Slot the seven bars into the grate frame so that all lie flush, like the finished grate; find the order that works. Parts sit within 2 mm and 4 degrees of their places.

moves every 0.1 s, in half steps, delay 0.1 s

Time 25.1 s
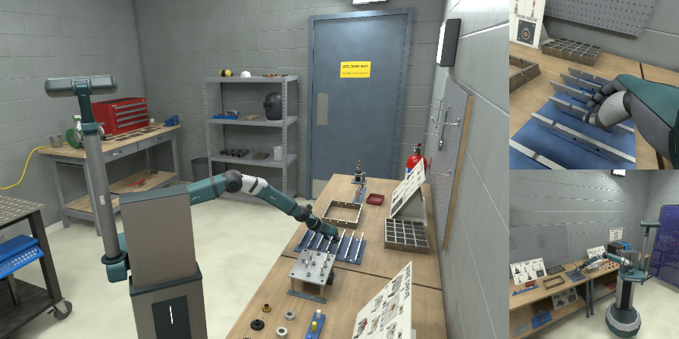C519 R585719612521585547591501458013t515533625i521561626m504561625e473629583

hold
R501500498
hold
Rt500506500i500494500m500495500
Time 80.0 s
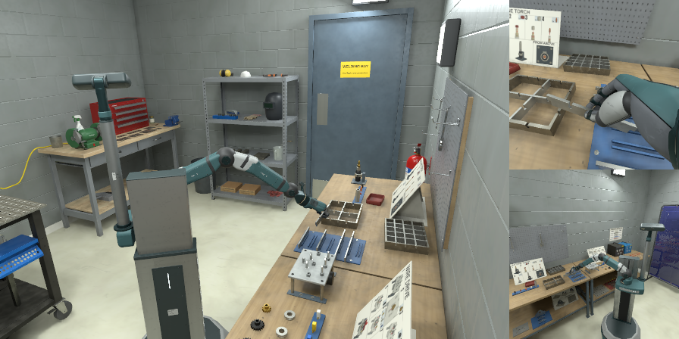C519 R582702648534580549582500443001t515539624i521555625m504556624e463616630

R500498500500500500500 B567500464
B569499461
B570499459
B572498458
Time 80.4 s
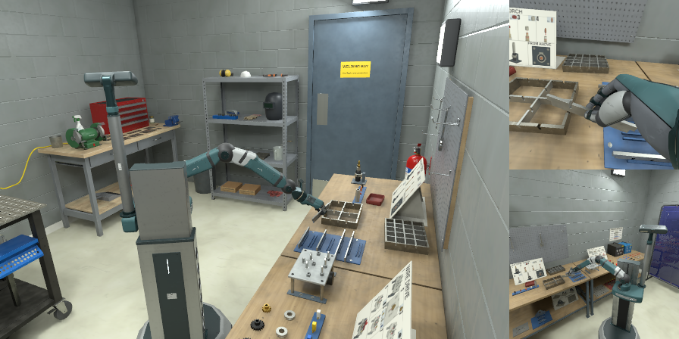C519 R581702657539580545575500434001t515539624i521555625m504556624e461616651

B574498458
B574498458
B574498459
B574498458
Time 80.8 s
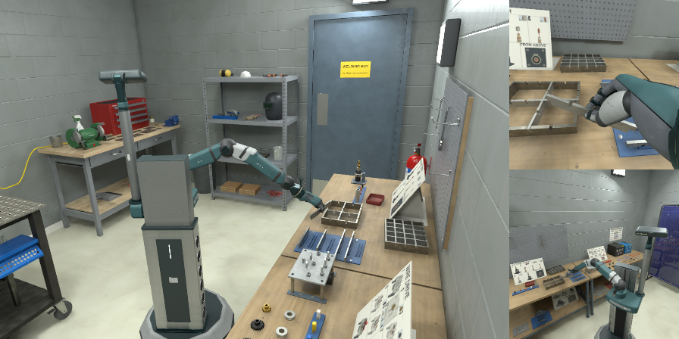C519 R582702665544580540567500425001t515539624i521555625m504556624e462616673

B573498459
B572498459
B570498460
B568498462
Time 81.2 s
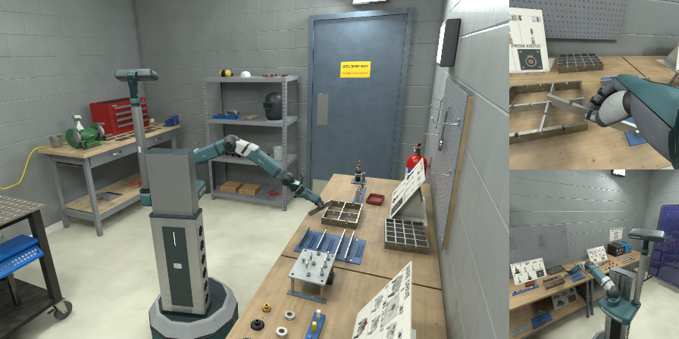C519 R583702672549580534557500418001t515539624i521555625m504556624e466616696

B566498464
B563498465
B560498467
B556498470
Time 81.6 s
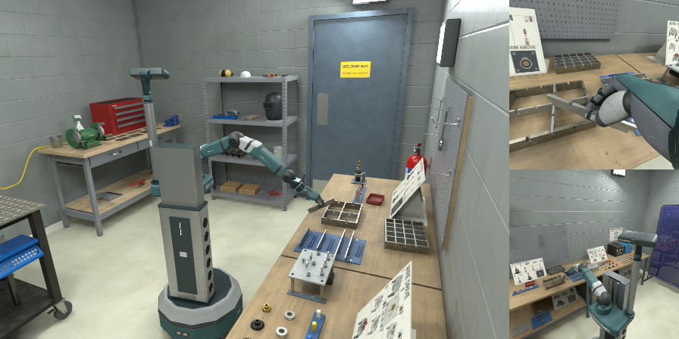C519 R585702679552580529548500412001t515539624i521555625m504556624e471616715

B552498472
R500498500 B548499475
B543499478
B538499479
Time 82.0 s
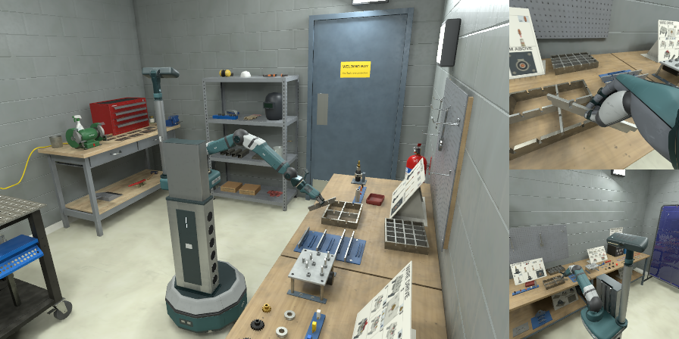C519 R588702685555580524541500409001t515539624i521555625m504556624e477616730

B534499481
R499500502 B529499485
R500498503 B523499489
B517499492
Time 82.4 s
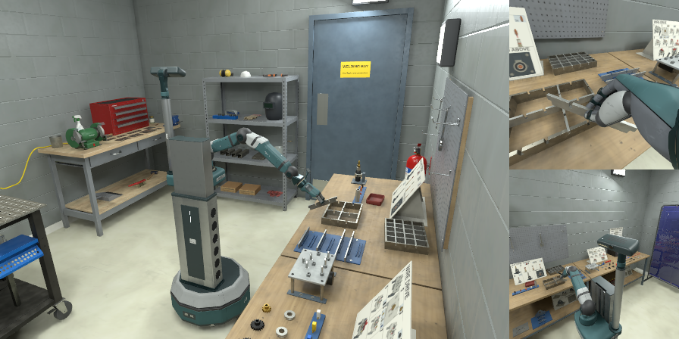C519 R589702688556580521535500406001t515539624i521555625m504556624e482616740

B511499495
B505500497
Rt503514495i500491497m500494497 B503500498
B506500497
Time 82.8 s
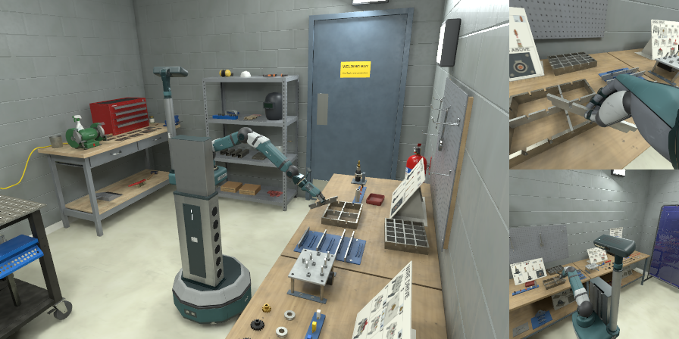C519 R590702689556580521534500406001t515539624i521555625m504556624e483616744

B511499494
B517499490
B523499488
B528499487
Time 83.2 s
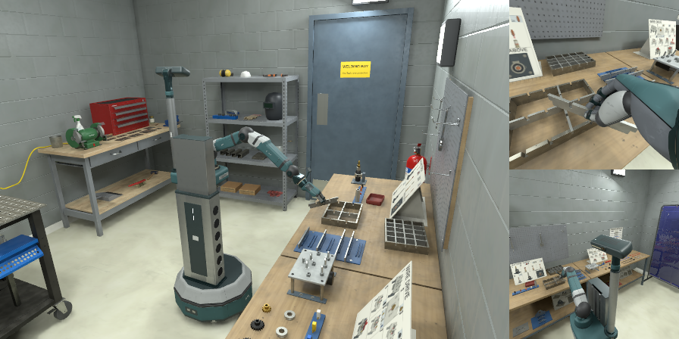C519 R590702689557580519532500405001t516539624i522555625m504556624e485616746

B533499484
B539499481
B544499478
R500500500 B548499475
